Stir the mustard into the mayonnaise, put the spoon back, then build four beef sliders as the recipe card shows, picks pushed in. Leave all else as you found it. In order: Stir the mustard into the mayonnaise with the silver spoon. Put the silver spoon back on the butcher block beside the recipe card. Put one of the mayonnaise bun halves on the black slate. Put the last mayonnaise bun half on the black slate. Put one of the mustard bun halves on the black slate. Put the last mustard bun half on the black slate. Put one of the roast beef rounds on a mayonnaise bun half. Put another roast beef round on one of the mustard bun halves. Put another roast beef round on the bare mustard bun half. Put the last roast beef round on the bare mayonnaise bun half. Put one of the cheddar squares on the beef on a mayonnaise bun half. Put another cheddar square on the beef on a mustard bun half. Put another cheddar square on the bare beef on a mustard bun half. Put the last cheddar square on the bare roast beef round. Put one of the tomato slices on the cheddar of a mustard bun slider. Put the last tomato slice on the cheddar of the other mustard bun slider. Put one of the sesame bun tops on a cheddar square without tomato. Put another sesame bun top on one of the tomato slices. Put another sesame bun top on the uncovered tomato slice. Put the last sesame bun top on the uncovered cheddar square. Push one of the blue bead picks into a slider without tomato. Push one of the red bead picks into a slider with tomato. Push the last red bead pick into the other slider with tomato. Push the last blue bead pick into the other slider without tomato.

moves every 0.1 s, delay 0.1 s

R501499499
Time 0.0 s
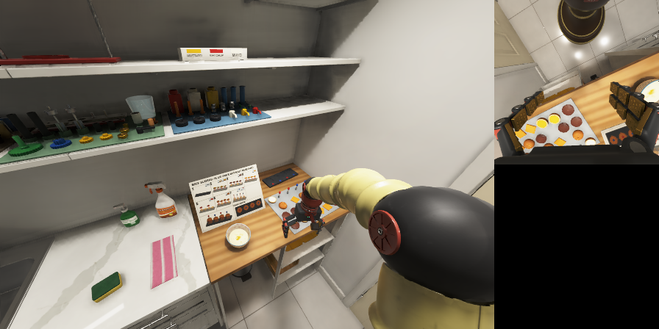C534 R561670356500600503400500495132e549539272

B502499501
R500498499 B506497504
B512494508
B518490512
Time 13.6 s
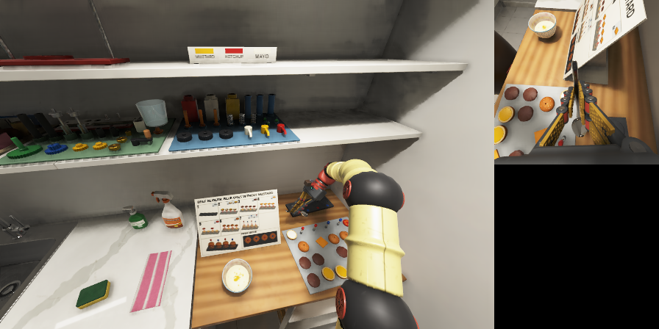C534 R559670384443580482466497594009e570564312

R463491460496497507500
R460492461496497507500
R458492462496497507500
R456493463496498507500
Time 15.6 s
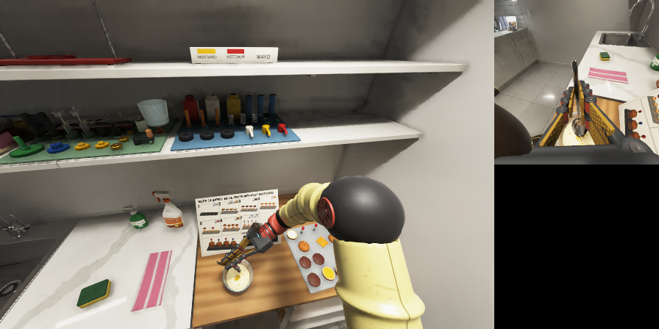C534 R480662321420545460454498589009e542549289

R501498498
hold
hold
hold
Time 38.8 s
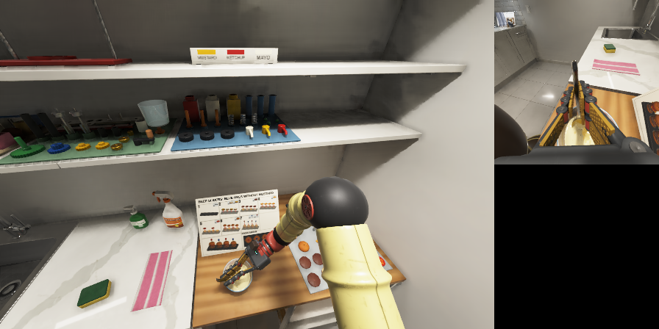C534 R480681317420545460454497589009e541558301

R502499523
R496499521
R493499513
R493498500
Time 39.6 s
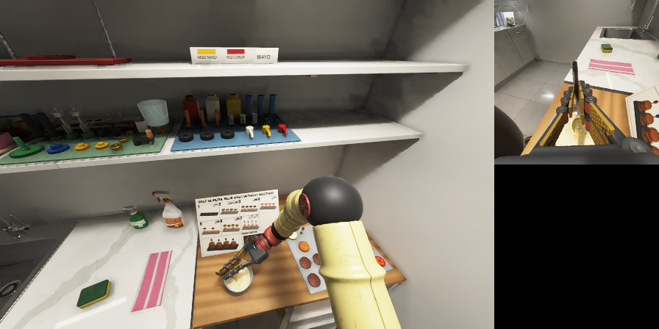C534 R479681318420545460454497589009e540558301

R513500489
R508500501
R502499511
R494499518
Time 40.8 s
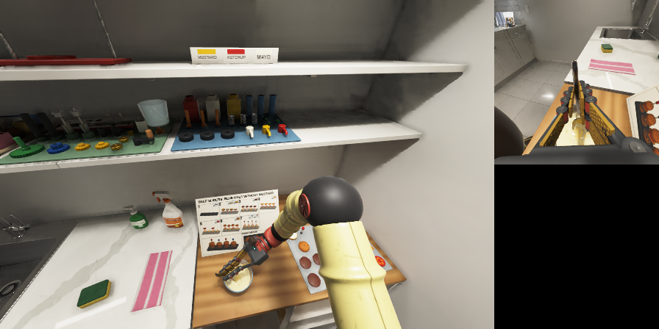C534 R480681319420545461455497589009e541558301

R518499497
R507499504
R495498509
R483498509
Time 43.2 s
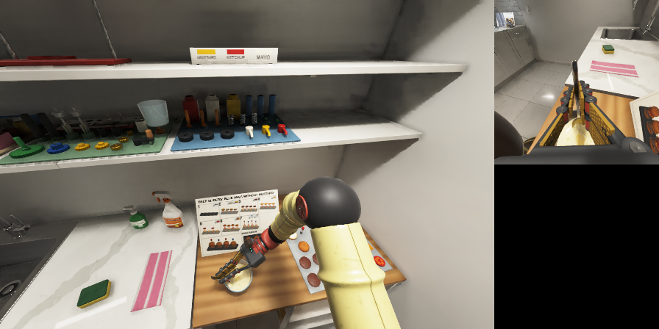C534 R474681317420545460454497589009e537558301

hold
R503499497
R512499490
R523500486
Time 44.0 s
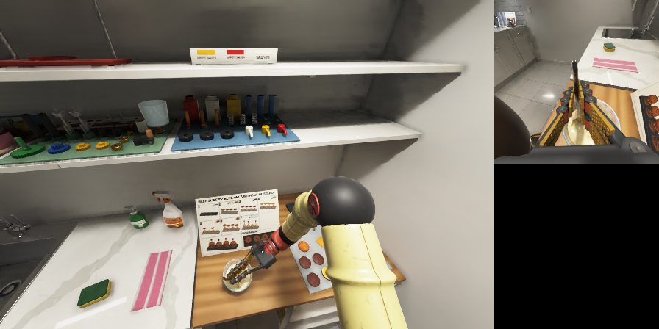C534 R486681320420544460454497589009e544559303

R480499524
R469498510
R470497490
R478497476
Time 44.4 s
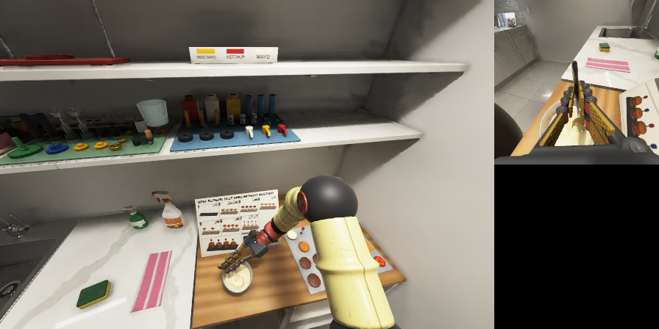C534 R476681325421545459453498588009e538560304

R496497468
R514498470
R528499483
R533499498
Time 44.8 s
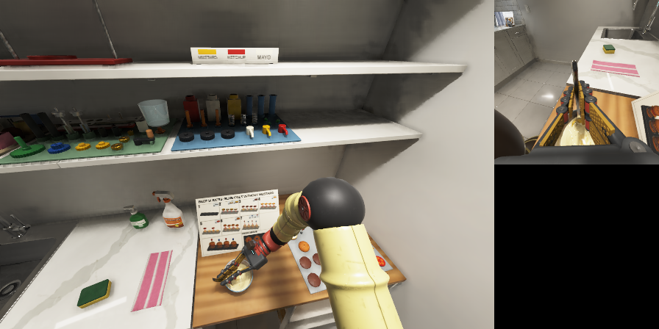C534 R479681315419545461455497589009e540557300

R526499515
R513500527
R495500530
R480499523
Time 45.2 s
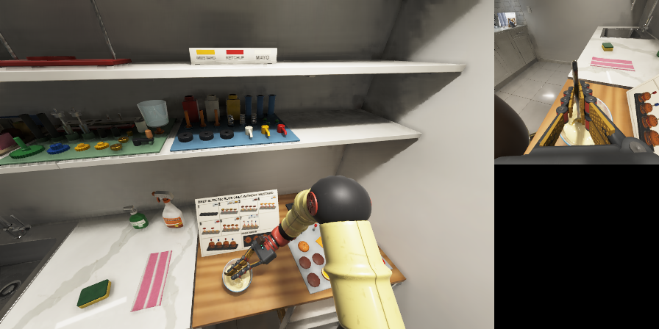C534 R484681324420544459454498589009e542560304

R471498506
R471497489
R482497475
R497497468
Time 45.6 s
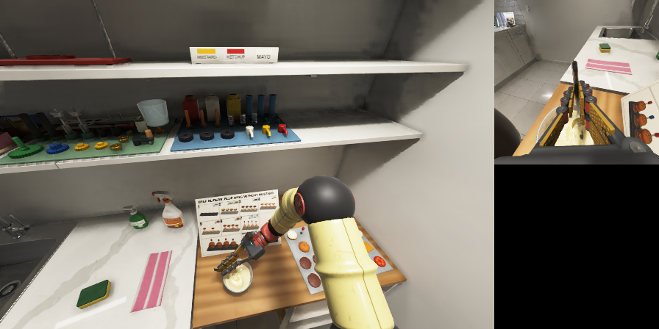C534 R474681322420545460454497588009e537559302

R516497472
R529498483
R533499501
R528499517
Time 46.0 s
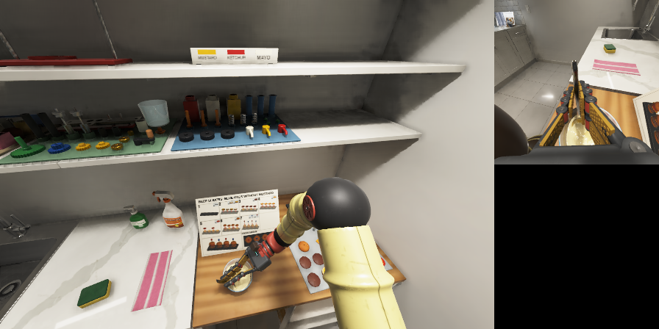C534 R483681316419544461455497589009e542558300

R513499528
R497499530
R480498520
R471498505
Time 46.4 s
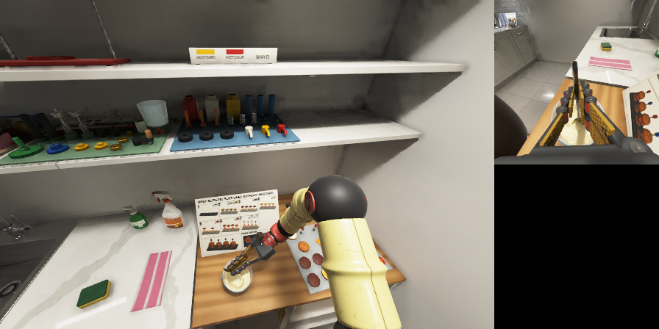C534 R482681326420544459453498588009e541561305

R472498486
R482498473
R500498468
R518498471
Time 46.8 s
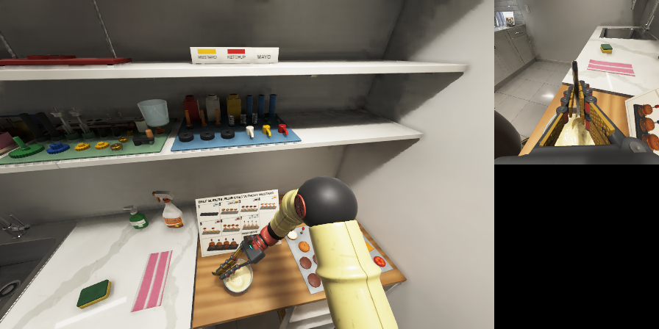C534 R475681318420545460454497589009e538558301

R530498486
R532499502
R523499519
R509499530
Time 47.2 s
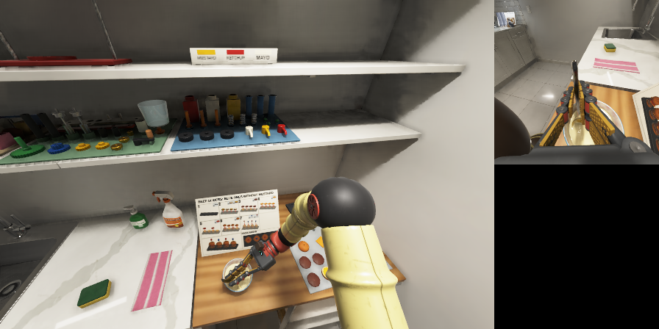C534 R486681318419544461455497589009e544558302

R491499529
R476499521
R470499503
R472498486
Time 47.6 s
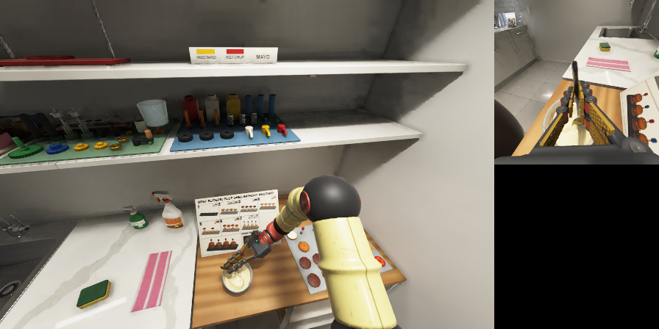C534 R478682326421545459453498588009e539561305

R486497473
R503497467
R520497472
R530497484
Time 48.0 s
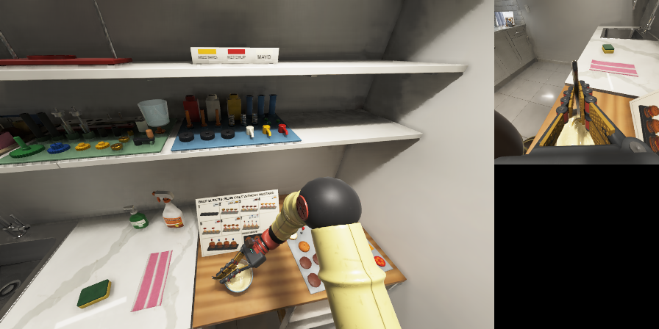C534 R478681315420545461455497589009e540557300

R531498504
R524500520
R508500530
R491499529
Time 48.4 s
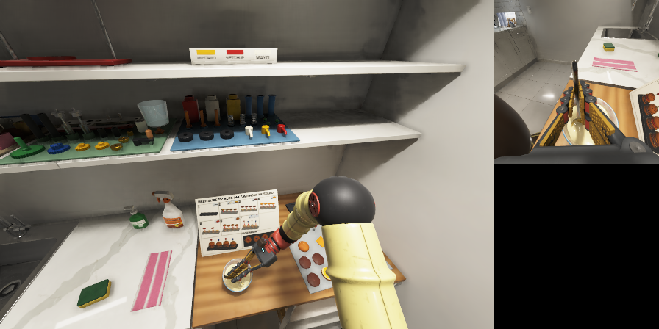C534 R486681321420544460454497589009e543559303

R476498518
R469498503
R474498485
R484497472
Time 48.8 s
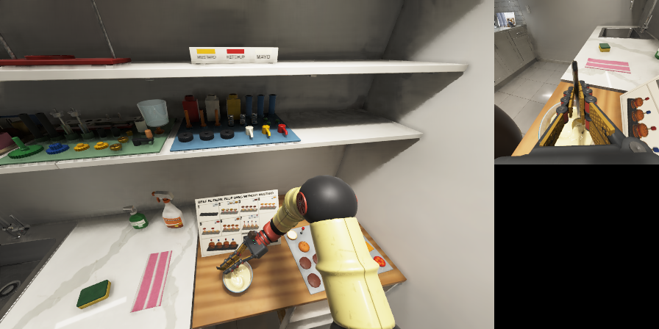C534 R475681324420545459453498588009e538560303

R503498468
R520498473
R529498490
R528499507
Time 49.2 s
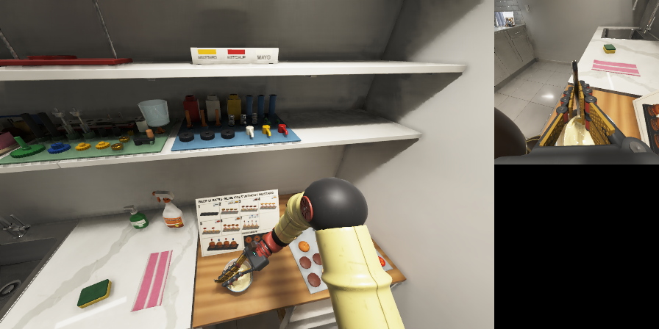C534 R480681315419545461455496589009e541557300

R516499520
R504499525
R499498517
hold
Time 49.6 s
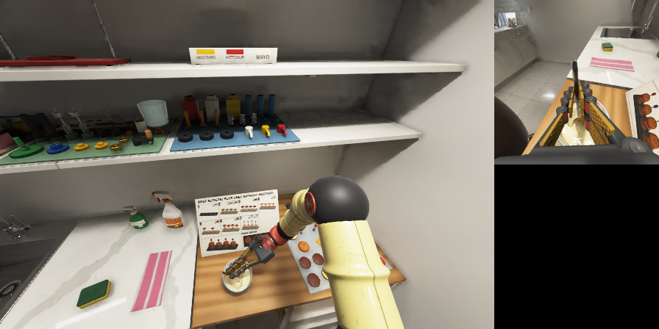C534 R484681322420545459454498588009e543560303

hold
hold
R502499499
hold
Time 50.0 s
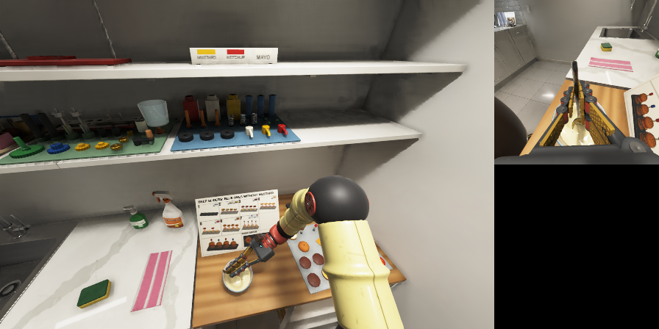C534 R484681323420545460454497589009e543559303

hold
R501499499
hold
hold
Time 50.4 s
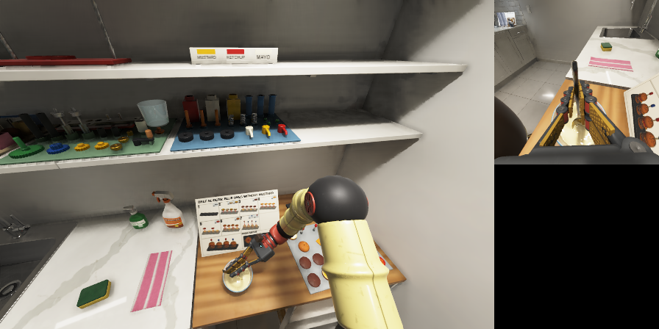C534 R484681323420545460454497589009e543560303

hold
R492498506
R483498511
R476498503
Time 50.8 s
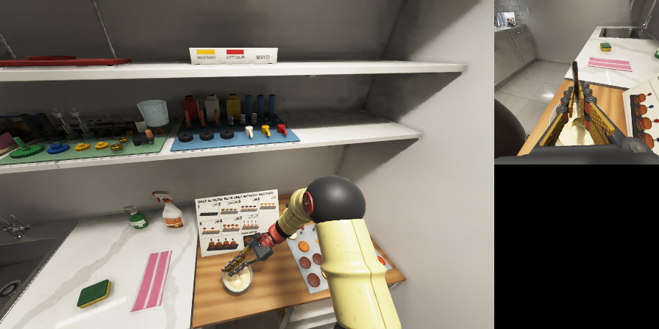C534 R480681325420545459454497589009e540561305

R477498489
R489498475
R505497469
R521498475
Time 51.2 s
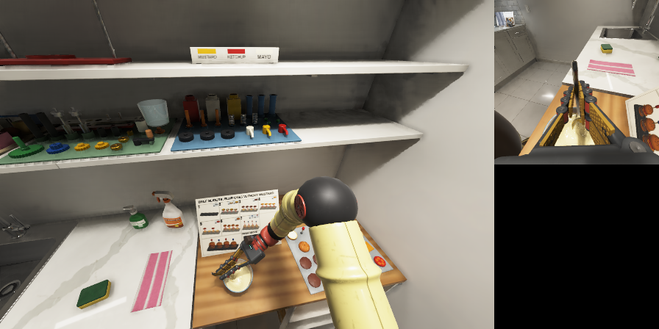C534 R476681317420545460454497589009e539558300

R530499489
R529500508
R521499522
R504499528
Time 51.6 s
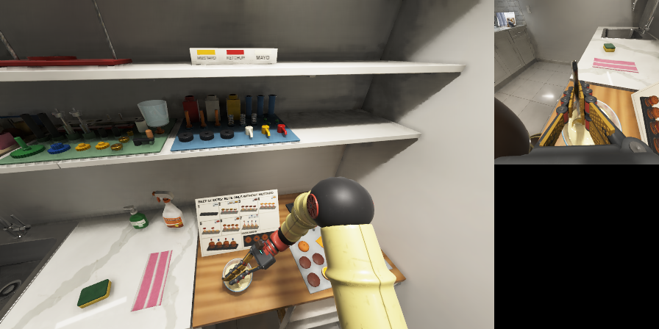C534 R486681319420544460454497589009e544559302

R488498526
R476498514
R471499499
R477499483
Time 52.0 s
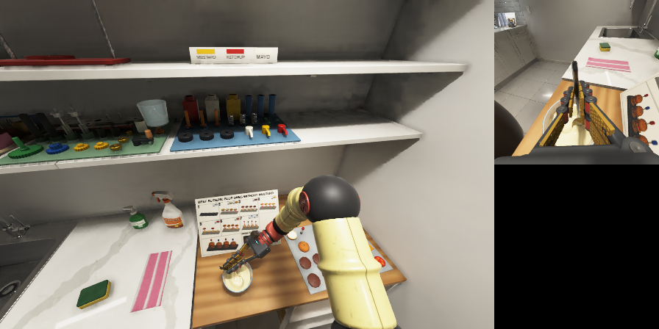C534 R477682325420545459453498588009e539561304

R489498472
R507497471
R520497477
R527497493
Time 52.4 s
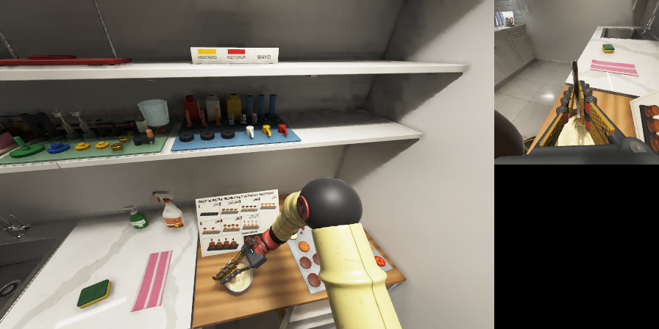C534 R478681315420545461455497589009e540558300

R526498509
R515498520
R502498524
R491497518499500501500
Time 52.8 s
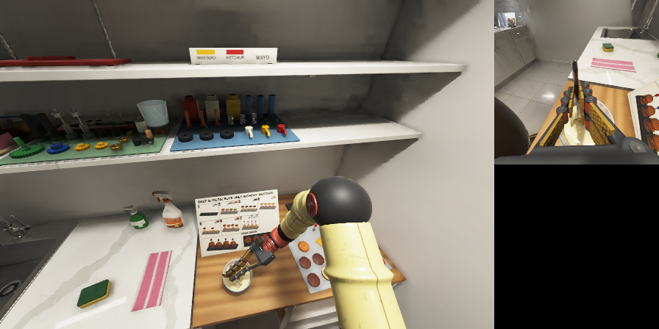C534 R484681322420544460454497589009e542559303

R487494509498500504500
R493489499496500509500
R503483494494501513500
R515480495493501515500
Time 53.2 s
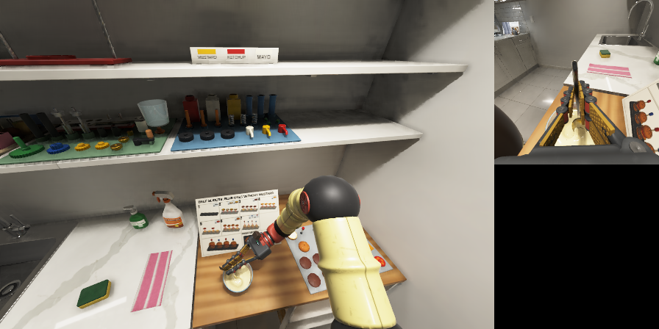C534 R481677323416533458454497589009e543563307

R520480499492500515500
R517484503493499513500
R511488504495499510500
R506493501497500505500
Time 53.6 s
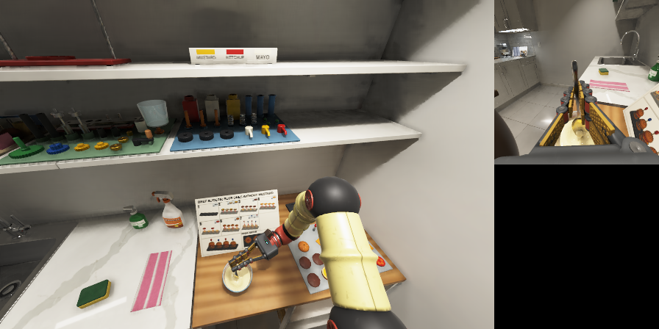C534 R487670324412513455455497589009e547568313

R503495499
hold
hold
hold
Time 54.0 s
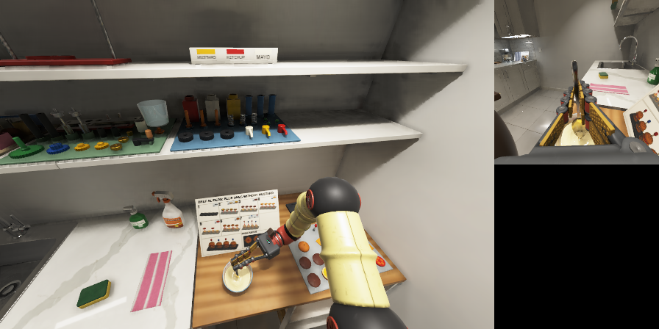C534 R488669324411512456455497589009e548568313

hold
hold
hold
hold
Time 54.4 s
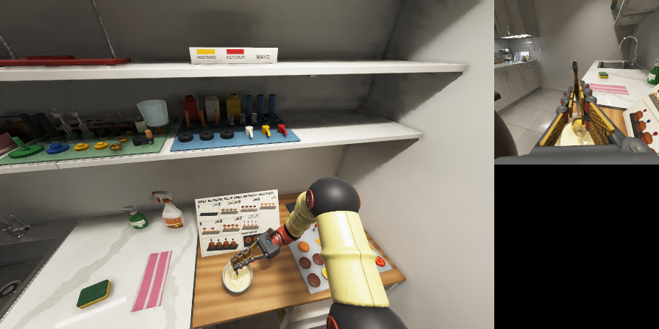C534 R488669324411512456455497589009e548568313

hold
hold
hold
hold
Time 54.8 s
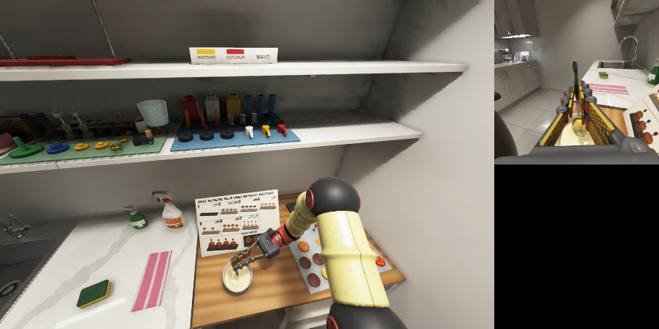C534 R488669324411512456455497589009e548568313

hold
hold
hold
hold
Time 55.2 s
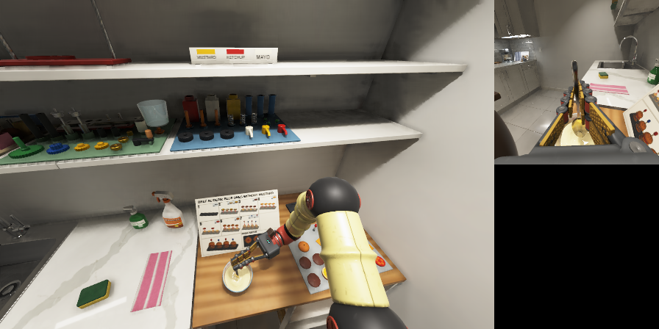C534 R488669324411512456455497589009e548568313

hold
hold
R504488501
R510478504501500499500
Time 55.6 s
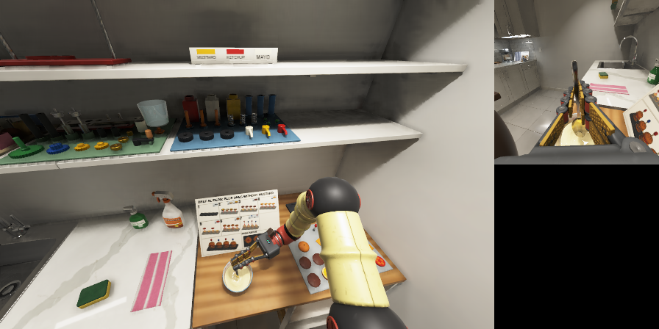C534 R488668324411511456455498589009e549567312

R521477513502501497500
R532481523503502495500
R541487530503502494500
R546492532503502493500
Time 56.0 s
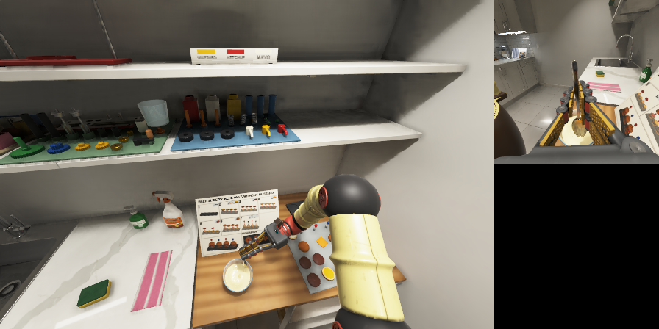C534 R500660334411520458457497590009e555562307

R547497533504502493500
R545500534504502492500
R544501534504503491500
R544500534504503491500
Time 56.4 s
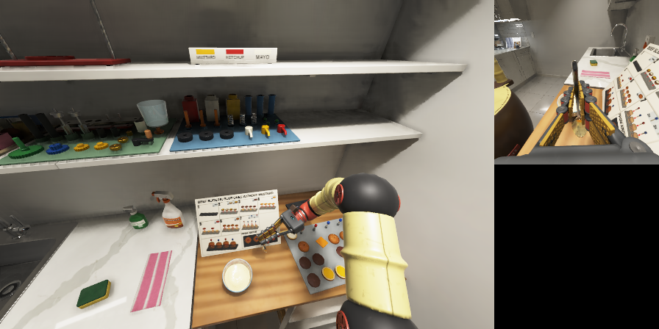C534 R520660348413532463460497592009e563562308

R544502535504502491500
R544504537504502491500
R541506538504503490500
R538506538504503490500
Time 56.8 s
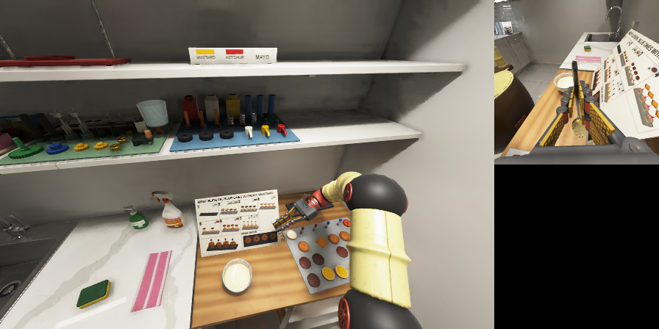C534 R538663363417545468463498593009e570566311

R537506539504503490500
R536507542504503490500
R534508546505503489500
R531510548505503489500
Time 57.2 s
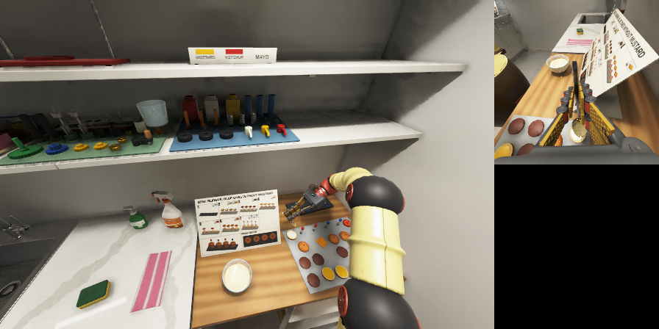C534 R555666382423558473466498594009e576573318

R526512550505503488500
R521514551505503487500
R512515553505504486500
R502516553505504485500
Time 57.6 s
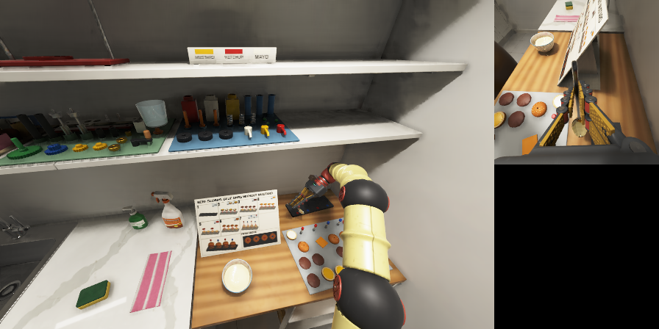C534 R565672403434573480470499595009e577584327

R490517550506504483500
R478519545506504482500
R464519535506504482500
R455520525506504482500
